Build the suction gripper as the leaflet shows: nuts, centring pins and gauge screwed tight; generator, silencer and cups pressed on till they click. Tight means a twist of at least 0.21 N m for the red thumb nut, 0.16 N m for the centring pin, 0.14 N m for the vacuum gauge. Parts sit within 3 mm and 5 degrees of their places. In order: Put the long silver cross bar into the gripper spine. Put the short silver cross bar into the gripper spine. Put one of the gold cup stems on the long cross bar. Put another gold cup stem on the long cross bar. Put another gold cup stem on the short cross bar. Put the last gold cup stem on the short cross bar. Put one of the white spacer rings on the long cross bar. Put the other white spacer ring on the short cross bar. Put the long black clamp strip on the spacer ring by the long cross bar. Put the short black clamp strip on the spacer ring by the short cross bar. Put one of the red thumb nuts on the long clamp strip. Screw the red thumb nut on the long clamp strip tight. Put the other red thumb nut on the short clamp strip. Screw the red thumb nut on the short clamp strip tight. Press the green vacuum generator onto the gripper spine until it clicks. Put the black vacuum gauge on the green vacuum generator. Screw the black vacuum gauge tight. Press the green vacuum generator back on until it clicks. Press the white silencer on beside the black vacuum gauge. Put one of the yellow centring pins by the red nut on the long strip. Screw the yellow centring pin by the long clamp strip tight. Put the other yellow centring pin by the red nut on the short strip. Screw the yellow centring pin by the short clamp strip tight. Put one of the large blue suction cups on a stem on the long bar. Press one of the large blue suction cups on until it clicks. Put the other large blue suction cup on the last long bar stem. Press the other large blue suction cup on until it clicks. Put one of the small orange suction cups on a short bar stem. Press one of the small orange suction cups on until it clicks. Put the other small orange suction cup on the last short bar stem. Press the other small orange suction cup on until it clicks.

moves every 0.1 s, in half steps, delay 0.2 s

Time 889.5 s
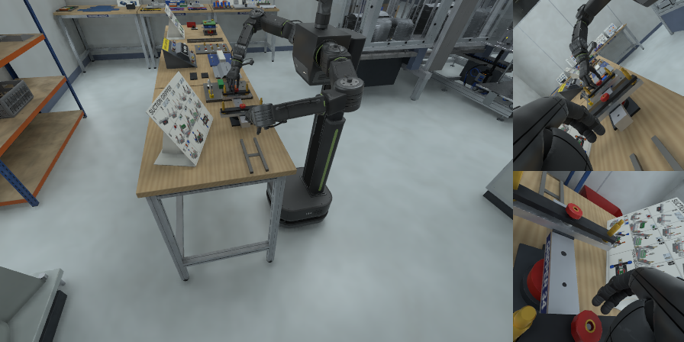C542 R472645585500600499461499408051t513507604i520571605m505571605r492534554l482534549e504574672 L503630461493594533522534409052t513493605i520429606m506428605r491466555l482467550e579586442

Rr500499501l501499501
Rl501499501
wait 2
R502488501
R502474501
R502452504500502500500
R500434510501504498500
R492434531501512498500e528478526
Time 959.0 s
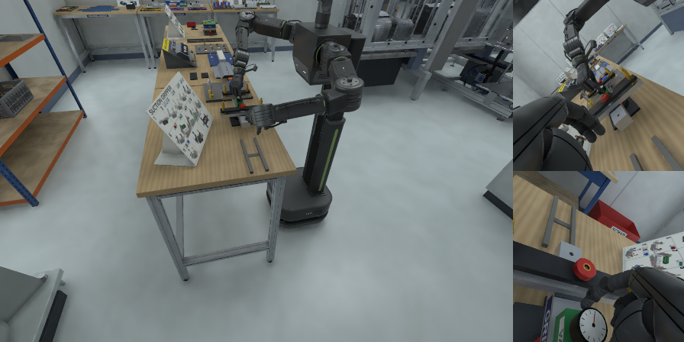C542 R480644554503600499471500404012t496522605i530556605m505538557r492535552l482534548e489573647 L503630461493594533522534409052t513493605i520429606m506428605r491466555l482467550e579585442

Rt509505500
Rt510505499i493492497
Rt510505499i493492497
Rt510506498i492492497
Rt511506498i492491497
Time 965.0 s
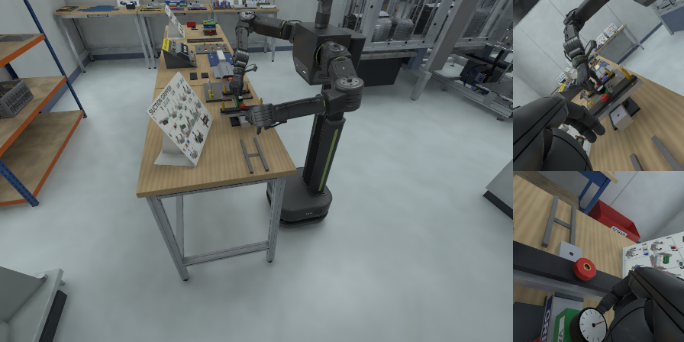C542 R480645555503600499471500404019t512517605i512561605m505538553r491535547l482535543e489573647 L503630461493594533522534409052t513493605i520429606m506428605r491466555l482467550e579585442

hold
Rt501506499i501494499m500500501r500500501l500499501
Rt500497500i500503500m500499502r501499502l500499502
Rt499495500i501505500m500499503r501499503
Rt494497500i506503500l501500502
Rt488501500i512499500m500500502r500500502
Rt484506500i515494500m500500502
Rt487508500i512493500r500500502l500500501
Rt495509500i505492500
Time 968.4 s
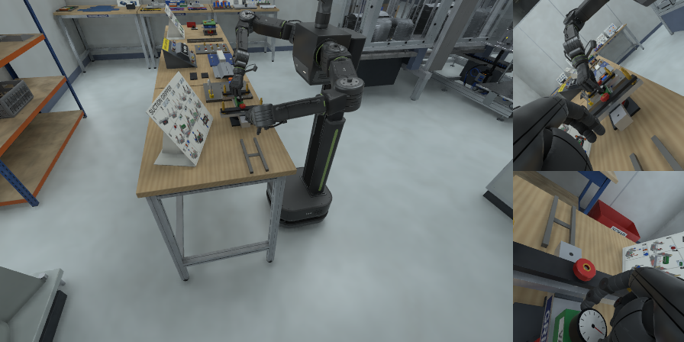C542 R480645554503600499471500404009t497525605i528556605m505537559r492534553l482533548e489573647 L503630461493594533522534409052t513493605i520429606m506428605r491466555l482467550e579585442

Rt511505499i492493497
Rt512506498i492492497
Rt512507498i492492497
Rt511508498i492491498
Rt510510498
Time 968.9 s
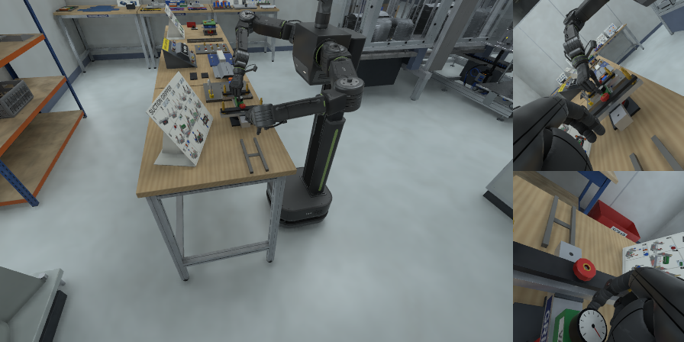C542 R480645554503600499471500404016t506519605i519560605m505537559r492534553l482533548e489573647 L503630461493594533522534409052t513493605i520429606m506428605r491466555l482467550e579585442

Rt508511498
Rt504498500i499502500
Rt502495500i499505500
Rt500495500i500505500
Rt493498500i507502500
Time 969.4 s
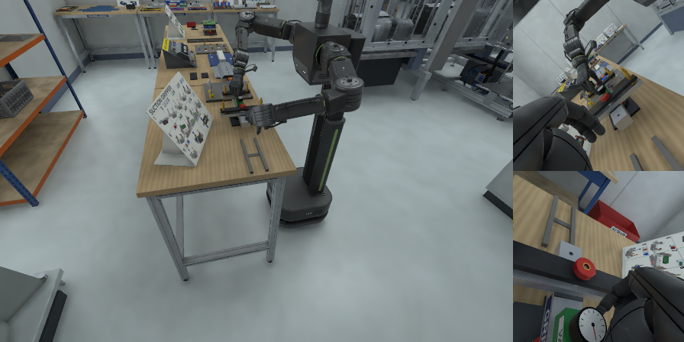C542 R480645555503600499471500404021t513516605i512563605m505537559r492534553l482533548e489573647 L503630461493594533522534409052t513493605i520429606m506428605r491466555l482467550e579585442

Rt485502500i513498500
Rt482507499i517493500
Rt487508499i512492500
Rt496510499i504491499
Rt505511500i497489498
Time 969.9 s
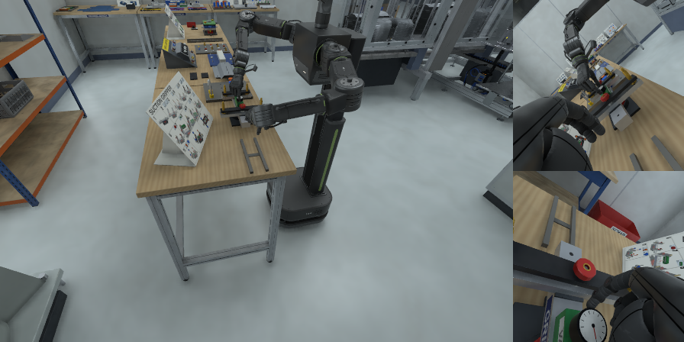C542 R480645554503600499471500404017t496518604i529560605m505537559r492534553l482533548e489573647 L503630461493594533522534409052t513493605i520429606m506428605r491466555l482467550e579585442

Rt508512500i493488497
Rt509506501i494491498
Ri494492498
Rt509505500i493492498
Rt510505499i492492497
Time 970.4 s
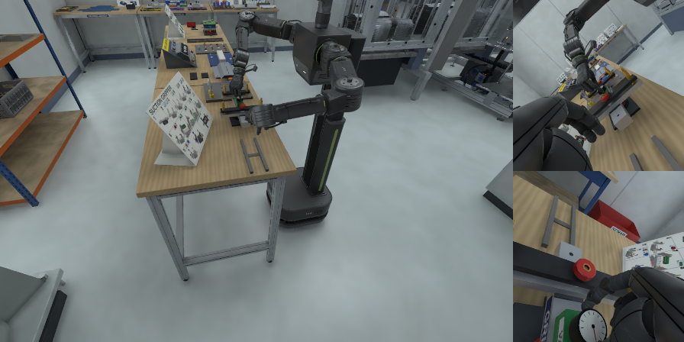C542 R480644554503600499471500404010t498524605i527556605m505537559r492534553l482533548e489573647 L503630461493594533522534409052t513493605i520429606m506428605r491466555l482467550e579585442

Rt512505498i492492497
Rt512506498i491492497
Rt512507498i492491498
Rt511509498i493490498
Rt509510498
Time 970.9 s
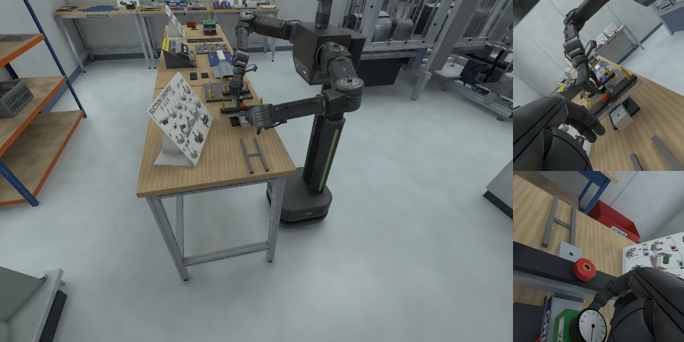C542 R480645554503600499471500404017t507519605i517560605m505537559r492534553l482533548e489573647 L503630461493594533522534409052t513493605i520429606m506428605r491466555l482467550e579585442

Rt505499500i498501500
Rt503496500i499504500
Rt502495500i500505500
Rt496497500i504503500
Rt488500500i511499500
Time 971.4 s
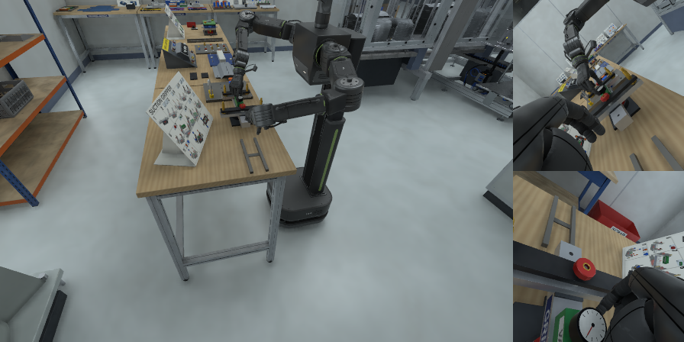C542 R480645554503600499471500404023t513515605i512564605m505537559r492534553l482533548e489573647 L503630461493594533522534409052t513493605i520429606m506428605r491466555l482467550e579585442

Rt482505500i516495500
Rt484508499i515493500
Rt492509499i507492499
Rt502511500i499490499
Rt508512500i494488498
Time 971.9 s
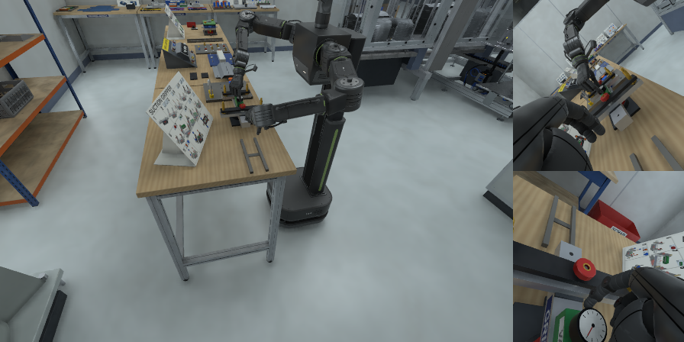C542 R480645554503600499471500404015t494520604i530559605m505537559r492534553l482533548e489573647 L503630461493594533522534409052t513493605i520429606m506428605r491466555l482467550e579585442

Rt510508501i494490498
Ri494491498
R502500504t509505500i493492498
Rt510505499i493492497
Rt511505499i492492497
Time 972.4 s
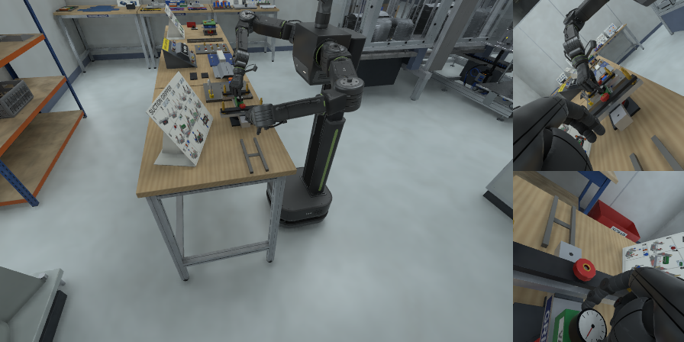C542 R480644554503600499471500404010t499524605i527557606m505537559r492534553l482533548e489573647 L503630461493594533522534409052t513493605i520429606m506428605r491466555l482467550e579585442

Rt512506498i492492497
Rt512507498i491491497
Rt512508498i493491498
Rt510510498i495490498
Rt506499500i497500500
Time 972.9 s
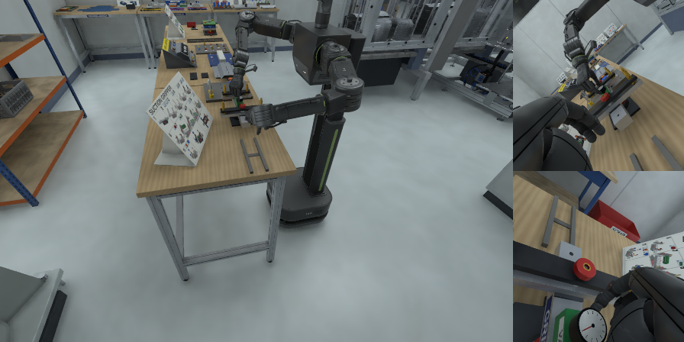C542 R480645554503600499471500404018t508518605i515560605m505537559r492534553l482533548e489573647 L503630461493594533522534409052t513493605i520429606m506428605r491466555l482467550e579585442

Rt504497500i498503500
Rt503495500i499504500
Rt498496500i501503500
Rt491499500i508501500
Rt484503500i515497500
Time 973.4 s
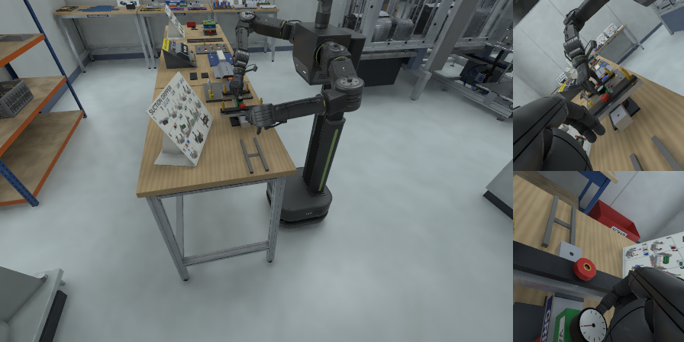C542 R480645554503600499471500404024t513514605i512564605m505537559r492534553l482533548e489573647 L503630461492594533522534409052t513493605i520429606m506428605r491466555l482467550e579585442

Rt483507499i517493500
Rt489509499i511492499
Rt498510500i502491499
Rt505512500i495489498
Rt508512500i493488498
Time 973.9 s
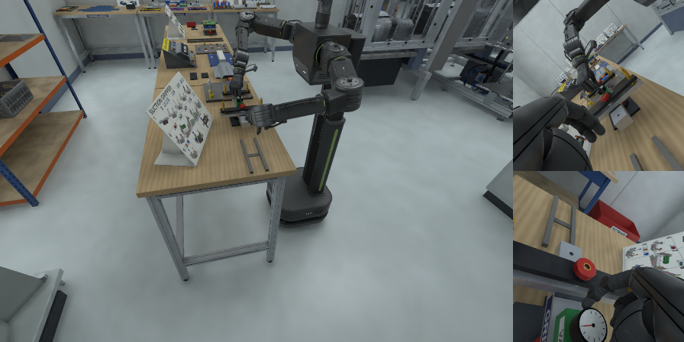C542 R480645554503600499471500404013t495521604i530557605m505537559r492534553l482533548e489573647 L503630461493594533522534409052t513493605i520429606m506428605r491466555l482467550e579585442

Rt509506500i494491498
Rt509505500i494492498
Rt510505500i493492498
Rt511505499i492492497
Rt511505498i491492497
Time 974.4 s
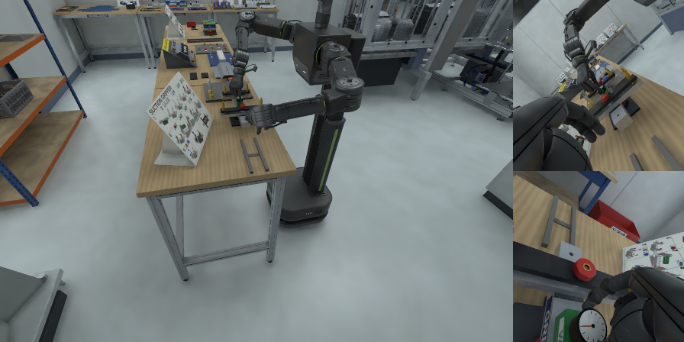C542 R480645554503600499471500404011t499523605i526557606m505537559r492534553l482533548e489573647 L503630461493594533522534409052t513493605i520429606m506428605r491466555l482467550e579585442

Rt512506498i491492497
Rt512508498i493491498
Rt511510498i495490498
hold
Rt503498500i497501500
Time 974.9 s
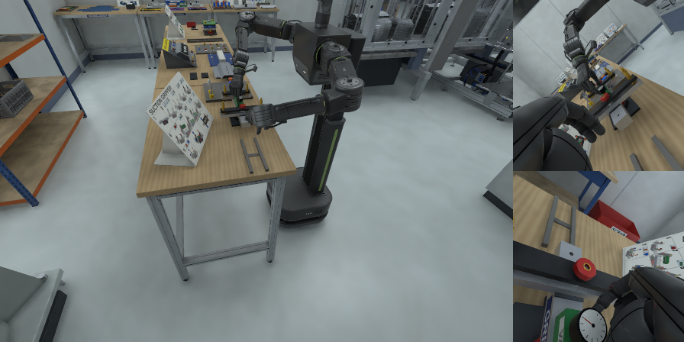C542 R480645554503600499471500404018t510518605i514561605m505537559r492534553l482533548e489573647 L503630461493594533522534409052t513493605i520429606m506428605r491466555l482467550e579585442

Rt502495500i498504500
Rt500495500i499504500
Rt494497500i505503500
Rt487502500i513499500
Rt482506500i517494500
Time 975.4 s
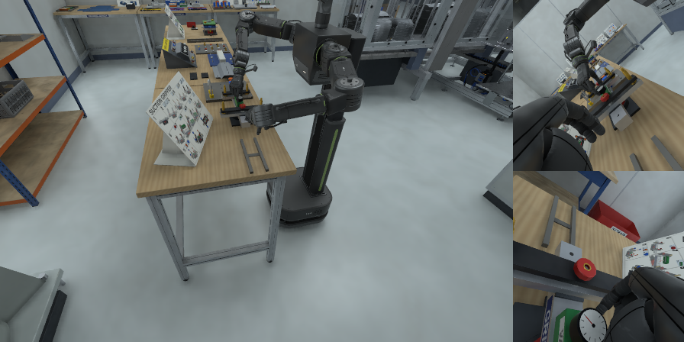C542 R480645554503600499471500404025t512513605i512565605m505537559r492534553l482533548e489573647 L503630461492594533522534409052t513493605i520429606m506428605r491466555l482467550e579585442

Rt486509499i514492499
Rt494510499i505491499
Rt503511500i497490499
Rt508512500i494488498
Rt509507500i494490498
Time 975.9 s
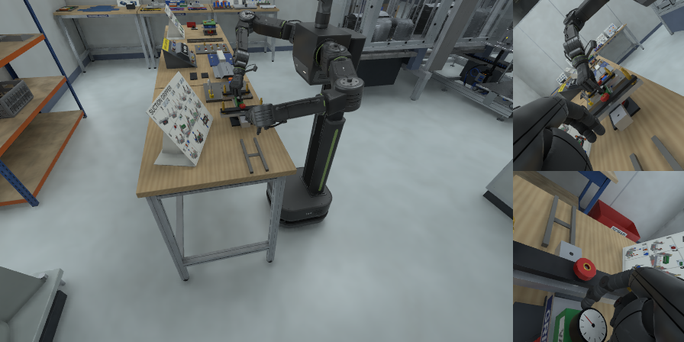C542 R480645554503600499471500404010t496524604i529556605m505537559r492534553l482533548e489573647 L503630461493594533522534409052t513493605i520429606m506428605r491466555l482467550e579585442

Rt509506500i494492498
Rt509505500i493492498
Rt510505499i492492497
Rt511505499i492492497
Rt512506498i492492497
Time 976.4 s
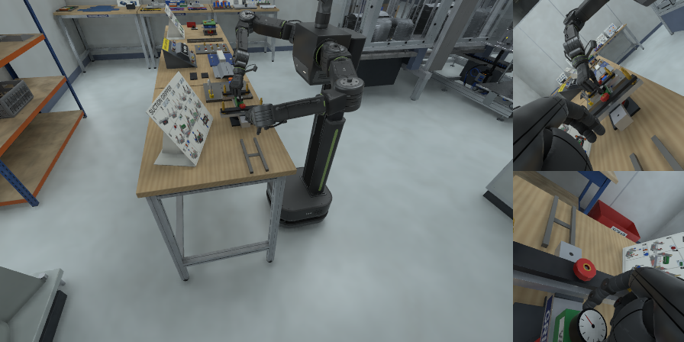C542 R480645554503600499471500404012t500522605i525558606m505537559r492534553l482533548e489573647 L503630461493594533522534409052t513493605i520429606m506428605r491466555l482467550e579585442

Rt512508498i492491497
Rt511509498i493490498
Rt510510498i496490498
Rt504499500i497501500
Rt503496500i499504500
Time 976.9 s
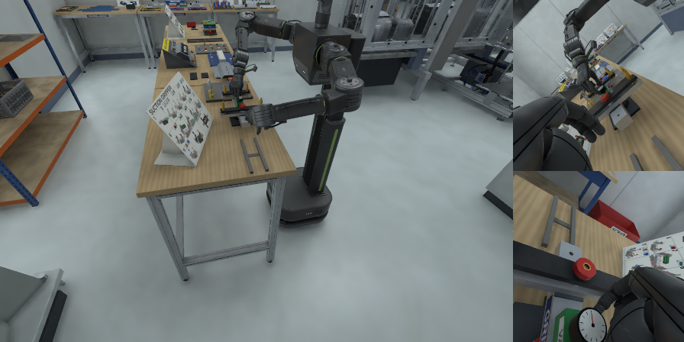C542 R480645555503600499471500404018t511518605i513560605m505537558r492534553l482533548e489573647 L503630461493594533522534409052t513493605i520429606m506428605r491466555l482467550e579585442

Rt502495500i499505500
Rt497497500i502503500
Rt489500500i509500500
Rt483504500i516495500
Rt483507499i516493500
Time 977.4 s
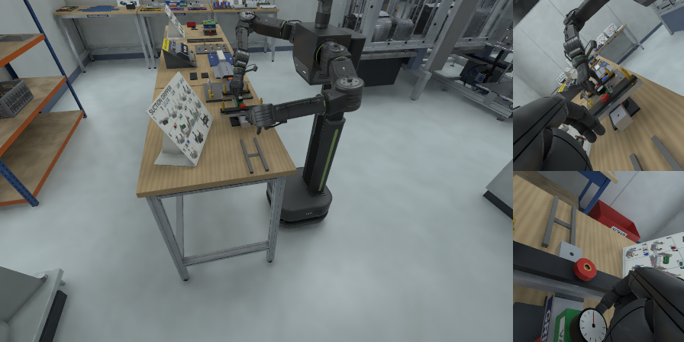C542 R480645554503600499471500404025t510513605i514565605m505537559r492534553l482533548e489573647 L503630461492594533522534409052t513493605i520429606m506428605r491466555l482467550e579585442

Rt491509499i510492499
Rt500511500i500491499
Rt507512500i495489498
Rt508511500i493489498
Rt509506500i494491498
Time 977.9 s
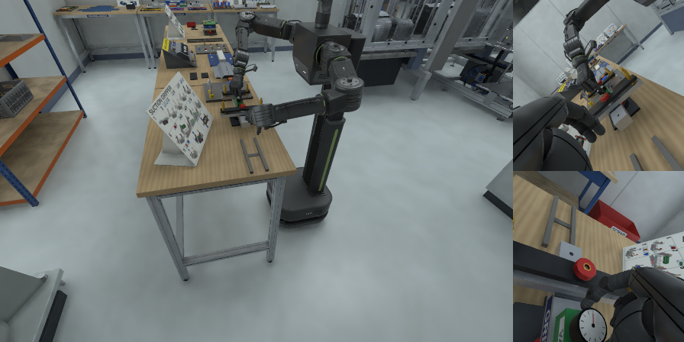C542 R480645554503600499471500404009t497524605i529556605m505537559r492534553l482533548e489573647 L503630461493594533522534409052t513493605i520429606m506428605r491466555l482467550e579585442

Rt509505500i494492498
Rt510505499i493492497
Rt511505499i492492497
Rt511506498i491492497
Rt512507498i492492497
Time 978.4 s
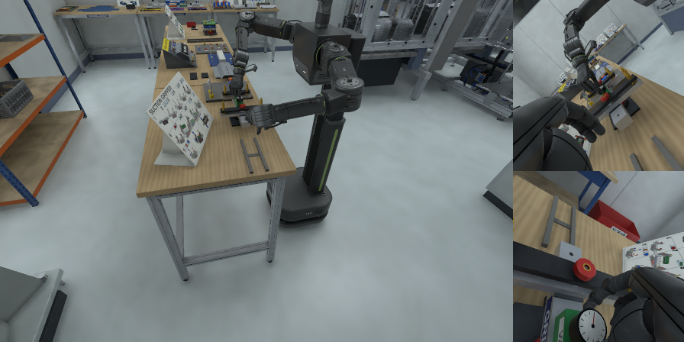C542 R480645554503600499471500404013t501522605i524558605m505537559r492534553l482533548e489573647 L503631461493594533522534409052t513493605i520429606m506428605r491466555l482467550e579585442

Rt511508498i492491498
Rt510509498
Rt508510498
Rt503497500i498502500
Rt502495500i499505500
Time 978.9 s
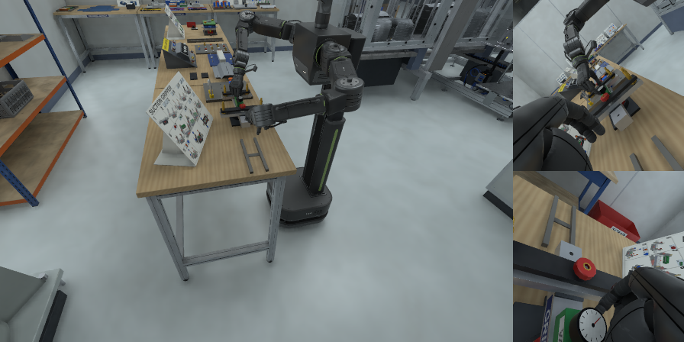C542 R480645555503600499471500404018t512518605i512560605m505537558r492534553l482533548e489573647 L503630461493594533522534409052t513493605i520429606m506428605r491466555l482467550e579585442

Rt499495500i500505500
Rt493498500i507502500
Rt486502500i514498500
Rt482507500i517493500
Rt487508499i512492500
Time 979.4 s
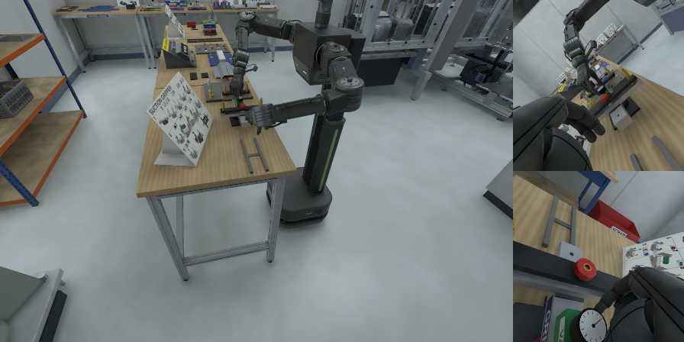C542 R480645554503600499471500404024t507514605i518564605m505537559r492534553l482533548e489573647 L503630461492594533522534409052t513493605i520429606m506428605r491466555l482467550e579585442

Rt496510499i504491499
Rt504511500i496489498
Rt508512500i493488498
Rt509507501i494491498
Rt509505500i494492498
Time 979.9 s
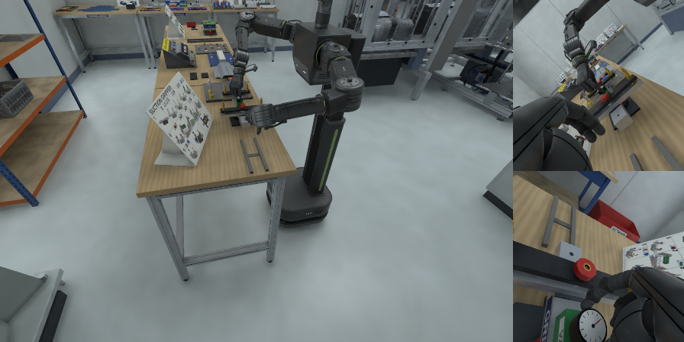C542 R480645554503600499471500404009t497525605i528556605m505537559r492534553l482533548e489573647 L503630461493594533522534409052t513493605i520429606m506428605r491466555l482467550e579585442

Rt510505500i494492498
Rt510505499i492492497
Rt511505499i491492497
Rt512506498i491492497
Rt512508498i492491497
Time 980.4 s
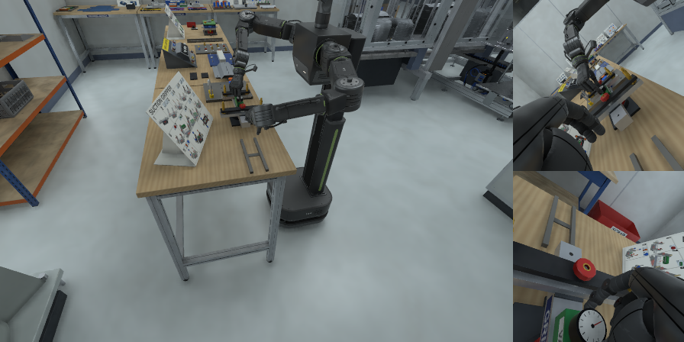C542 R480645554503600499471500404014t502521605i522559606m505537559r492534553l482533548e489573647 L503630461493594533522534409052t513493605i520429606m506428605r491466555l482467550e579585442

Rt511509498i494490498
Rt509510498
Rt504499500i498501500
Rt503496500i499504500
Rt501495500i499505500
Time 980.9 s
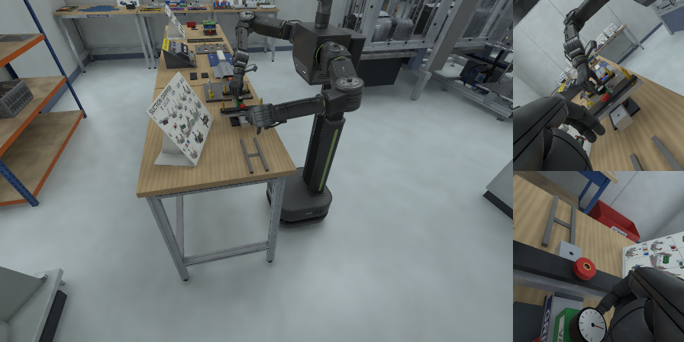C542 R480645555503600499471500404019t512518605i512561605m505537558r492534553l482533548e489573647 L503630461493594533522534409052t513493605i520429606m506428605r491466555l482467550e579585442

Rt496497500i504503500
Rt488500500i511499500
Rt483505500i517495500
Rt484508499i515493500
Rt492509499i507492499
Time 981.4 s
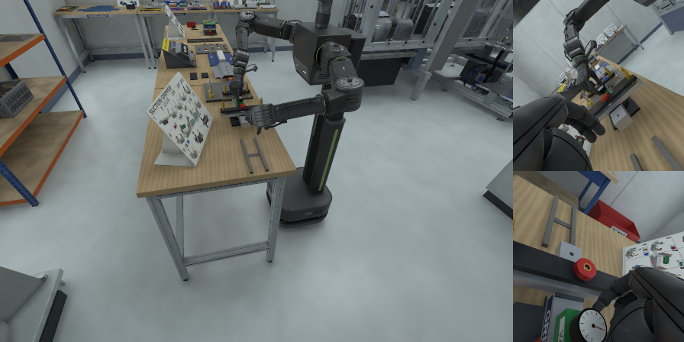C542 R480645554503600499471500404023t503514605i522563606m505537559r492534553l482533548e489573647 L503630461493594533522534409052t513493605i520429606m506428605r491466555l482467550e579585442

Rt502511500i499490499
Rt508512500i494488498
Rt510508500i494490498
Ri494491498
Rt509505500i493492498
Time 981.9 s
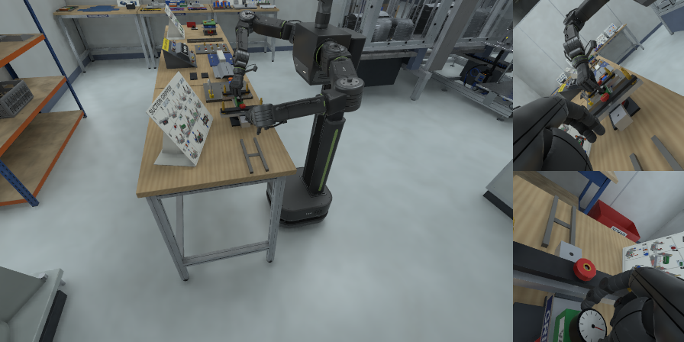C542 R480645554503600499471500404009t497525605i528556605m505537559r492534553l482533548e489573647 L503630461493594533522534409052t513493605i520429606m506428605r491466555l482467550e579585442

Rt509505499i492492497
Rt511505499i492492497
R502500504t512506498i492492497
Rt512507498i492491497
Rt512509498i493490498
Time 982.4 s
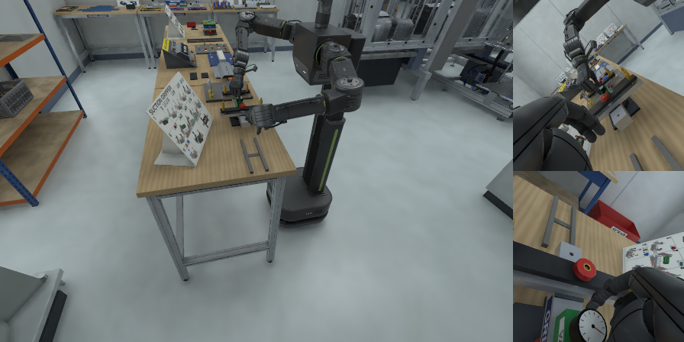C542 R480645554503600499471500404015t503520605i521559605m505537559r492534553l482533548e489573647 L503630461493594533522534409052t513493605i520429606m506428605r491466555l482467550e579585442

Rt510510498
Rt505499500i497500500
Rt503497500i498503500
Rt503495500i499504500
Rt499496500i501503500
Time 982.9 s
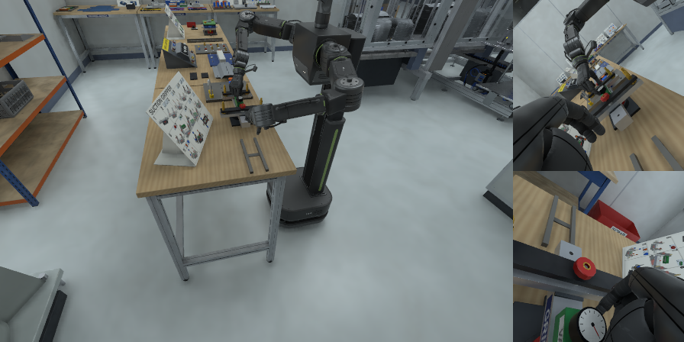C542 R480645555503600499471500404020t512517605i512562605m505537559r492534553l482533548e489573647 L503630461493594533522534409052t513493605i520429606m506428605r491466555l482467550e579585442

Rt491499500i508501500
Rt484503500i515497500
Rt482507499i516493499
Rt489509499i511492499
Rt498510500i502491499
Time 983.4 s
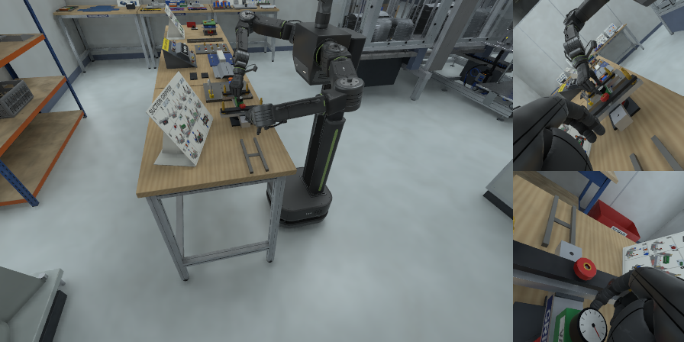C542 R480645555503600499471500404021t499516605i525562605m505537559r492534553l482533548e489573647 L503630461493594533522534409052t513493605i520429606m506428605r491466555l482467550e579585442

Rt506512500i496489498
Rt508512500i493488498
Rt509506500i494491498
Ri494492498
Rt510504500i493492498
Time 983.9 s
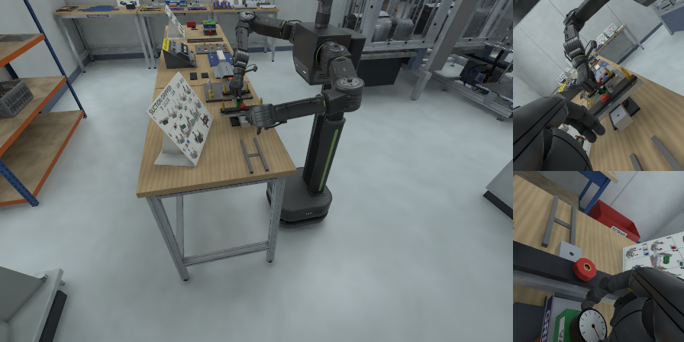C542 R480645554503600499471500404009t498525605i528556605m505537559r492534553l482533548e489573647 L503630461493594533522534409052t513493605i520429606m506428605r491466555l482467550e579585442

Rt511505499i492492497
Rt511505498i491492497
Rt512506498i491492497
Rt512507498i492491498
Rt512508498i494490498
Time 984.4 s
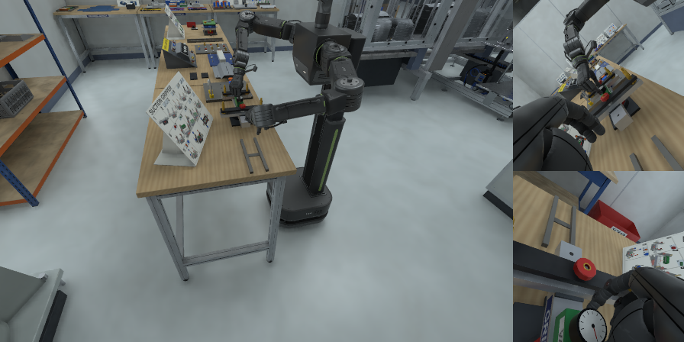C542 R480645554503600499471500404015t503521604i519560605m505537559r492534553l482533548e489573647 L503631461493594533522534409052t513493605i520429606m506428605r491466555l482467550e579585442

Rt512509498i497490498
Rt508496501i498502500
Rt507493501i499505500
Rt504493501i499505500
Rt495497500i505503500
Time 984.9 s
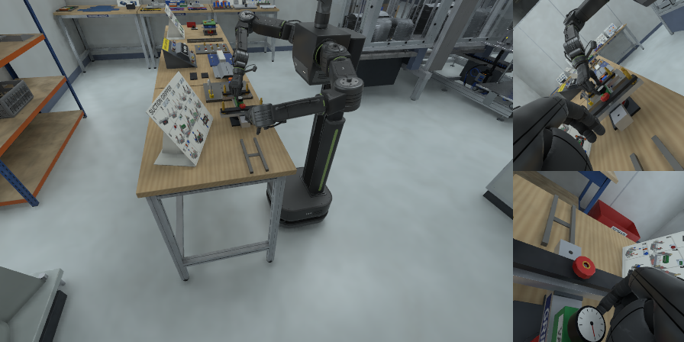C542 R480645555503600499471500404020t512517605i512562605m505537559r492534553l482533548e489573647 L502630461493594533522534409052t513493605i520429606m506428605r491466555l482467550e579585442

Rt487501500i512499500
Rt483506500i517494500
Rt486508499i514492499
Rt494510499i506491499
Rt503511500i498490499
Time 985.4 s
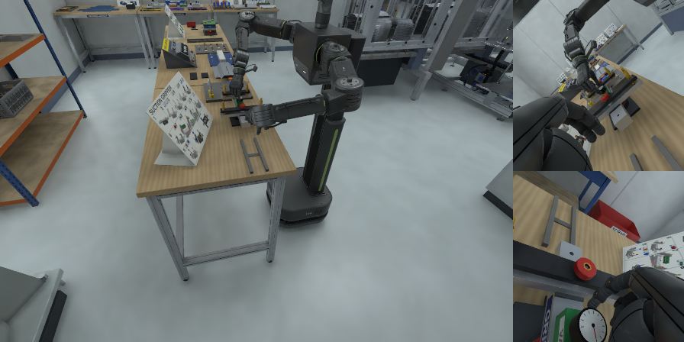C542 R480645555503600499471500404019t497517605i528560605m505537559r492534553l482533548e489573647 L502631461493594533522534409052t513493605i520429606m506428605r491466555l482467550e579585442

Rt508512500i494488498
Rt509507501i493490498
Rt509505500
Rt509505500i493492498
Rt510505499i492492497
Rt512504499i491493497
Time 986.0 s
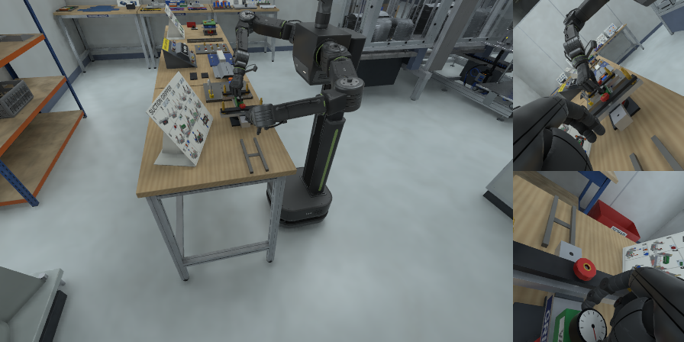C542 R480645554503600499471500404009t498525605i527556605m505537559r492534553l482533548e489573647 L503630461493594533522534409052t513493605i520429606m506428605r491466555l482467550e579585442

Rt513504499i491492497
Rt515505499i492491498
Rt514506499i493491498
Rt514506499
Rt510505499
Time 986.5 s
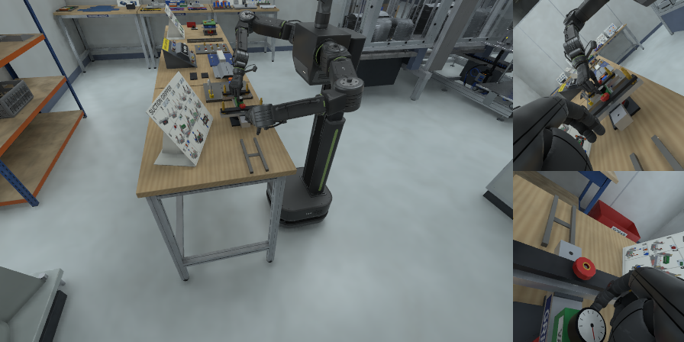C542 R479645554503600499471500404013t502523603i516560605m505537559r492534553l482533548e489573647 L502631461493594533522534409052t513493605i520429606m506428605r491466555l482467550e579585442

Rt507499500i500499500
Rt507492501i499506500
Rt507491501i499508500
hold
Rt501497500
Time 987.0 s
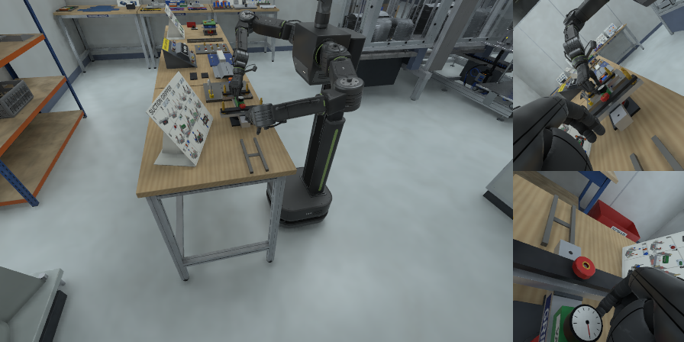C542 R480645555503600499471500404019t510517604i512561605m505537559r492534553l482533548e489573647 L502630461493594533522534409052t513493605i520429606m506428605r491466555l482467550e579585442

Rt499499500i501501500
hold
Rt500501500
Rt500499500m500499503r499500502l500500501
Rt500499500m500499504l500499502
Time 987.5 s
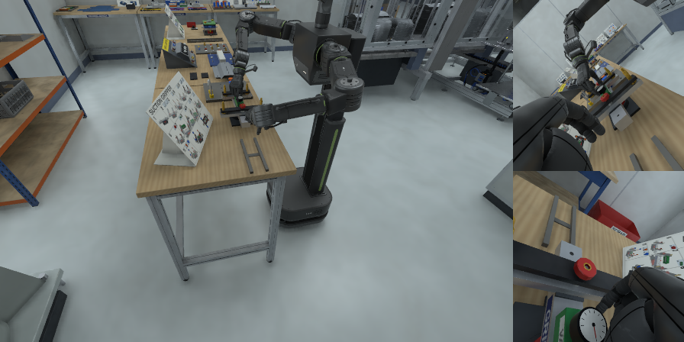C542 R480645555503600499471500404025t513513604i512565605m505537559r492534553l482533548e489573647 L503630461493594533522534409052t513493605i520429606m506428605r491466555l482467550e579585442

hold
R502496501500498500500r500500501l500500501
R502494501499496502500
R503488502499492502500
R506484502500490503500
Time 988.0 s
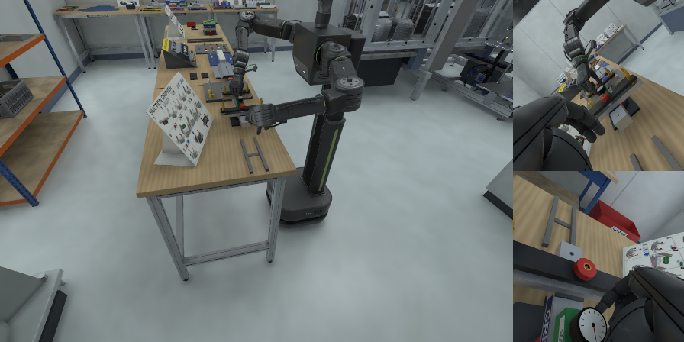C542 R480644554503600499472500404026t513512604i512566605m505536562r492534555l482533550e489573647 L503630461493594533522534409052t513493605i520429606m506428605r491466555l482467550e579585442

R508480503500488503500t500501500
R506480502500488503500
R505482504499490502500
R503486502499492502500
R503490502
